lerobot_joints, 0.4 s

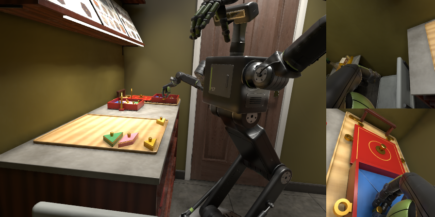R joints 123 138 -89 73 70 -63 -14, 21 -810 913, 8 -5 -100, 55 -83 9, 4, tips 15 39 123, 23 57 125, 6 57 125, -10 43 56, -22 42 51. L joints 7 130 38 113 122 -78 43, 341 253 1276, 0 0 -100, -100 0 0, 96, tips 15 12 123, 21 -106 124, 4 -106 125, -13 -107 122, -28 -104 102. Torso joints 403. Base. Camera 705 789 1196, -38 -90 -22, -93 38 4
{"right_j1.pos": 123.4, "right_j2.pos": 138.4, "right_j3.pos": -89.1, "right_j4.pos": 72.9, "right_j5.pos": 70.2, "right_j6.pos": -63.2, "right_j7.pos": -13.6, "right_grip.pos": 4, "right_thumb_x.pos": 15.4, "right_thumb_y.pos": 38.6, "right_thumb_z.pos": 123.3, "right_index_x.pos": 23.5, "right_index_y.pos": 57.4, "right_index_z.pos": 125.0, "right_middle_x.pos": 5.8, "right_middle_y.pos": 57.2, "right_middle_z.pos": 124.7, "right_ring_x.pos": -10.3, "right_ring_y.pos": 43.1, "right_ring_z.pos": 56.2, "right_little_x.pos": -21.8, "right_little_y.pos": 41.6, "right_little_z.pos": 51.1, "left_j1.pos": 7.0, "left_j2.pos": 130.2, "left_j3.pos": 38.0, "left_j4.pos": 113.0, "left_j5.pos": 122.1, "left_j6.pos": -78.1, "left_j7.pos": 42.9, "left_grip.pos": 100, "left_thumb_x.pos": 15.0, "left_thumb_y.pos": 12.0, "left_thumb_z.pos": 123.1, "left_index_x.pos": 21.1, "left_index_y.pos": -105.7, "left_index_z.pos": 124.2, "left_middle_x.pos": 4.0, "left_middle_y.pos": -106.2, "left_middle_z.pos": 125.3, "left_ring_x.pos": -12.6, "left_ring_y.pos": -106.9, "left_ring_z.pos": 121.5, "left_little_x.pos": -28.2, "left_little_y.pos": -104.4, "left_little_z.pos": 102.2, "t1.pos": 403.4, "forward.pos": 0.0, "left.pos": 0.0, "turn_left.pos": 0.0}

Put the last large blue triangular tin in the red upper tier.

{"right_j1.pos": 123.7, "right_j2.pos": 138.5, "right_j3.pos": -89.6, "right_j4.pos": 72.8, "right_j5.pos": 70.1, "right_j6.pos": -62.8, "right_j7.pos": -13.6, "right_grip.pos": 0, "right_thumb_x.pos": 16.0, "right_thumb_y.pos": 52.5, "right_thumb_z.pos": 118.2, "right_index_x.pos": 22.4, "right_index_y.pos": 50.6, "right_index_z.pos": 122.8, "right_middle_x.pos": 5.7, "right_middle_y.pos": 51.2, "right_middle_z.pos": 121.5, "right_ring_x.pos": -10.6, "right_ring_y.pos": 42.6, "right_ring_z.pos": 55.7, "right_little_x.pos": -21.4, "right_little_y.pos": 41.6, "right_little_z.pos": 51.1, "left_j1.pos": 7.0, "left_j2.pos": 130.2, "left_j3.pos": 38.0, "left_j4.pos": 113.0, "left_j5.pos": 122.1, "left_j6.pos": -78.1, "left_j7.pos": 42.9, "left_grip.pos": 100, "left_thumb_x.pos": 15.0, "left_thumb_y.pos": 12.0, "left_thumb_z.pos": 123.1, "left_index_x.pos": 21.1, "left_index_y.pos": -105.7, "left_index_z.pos": 124.2, "left_middle_x.pos": 4.0, "left_middle_y.pos": -106.2, "left_middle_z.pos": 125.3, "left_ring_x.pos": -12.6, "left_ring_y.pos": -106.9, "left_ring_z.pos": 121.5, "left_little_x.pos": -28.2, "left_little_y.pos": -104.4, "left_little_z.pos": 102.2, "t1.pos": 403.5, "forward.pos": 0.0, "left.pos": 0.0, "turn_left.pos": 0.0}
